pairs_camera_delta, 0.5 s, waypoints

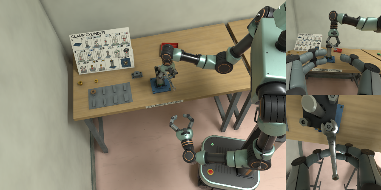R 158 -108 1603, 10 56 83, 93 -35 12, 9, tips 0 -14 130, 12 11 130, -12 12 130. L 202 110 1387, -17 -87 46, 98 -19 1, 29, tips 0 24 129, 12 -23 131, -12 -23 131. Base. Camera 2317, -9 -54 -84

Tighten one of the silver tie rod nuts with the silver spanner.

R: position x=-7 y=+3 z=-1 rotation rx=+0.6 ry=+4.4 rz=+6.5 grip=-9 thumb thumb_x=+0 thumb_y=+8 thumb_z=-5 index index_x=+0 index_y=-9 index_z=-6 middle middle_x=+0 middle_y=-7 middle_z=-4 | L: position x=+0 y=+0 z=+0 grip=-1 thumb thumb_x=+0 thumb_y=+0 thumb_z=+0 index index_x=+0 index_y=+1 index_z=+0 middle middle_x=+0 middle_y=+0 middle_z=+0 | base forward=+0 left=+0 turn_left=+0.0
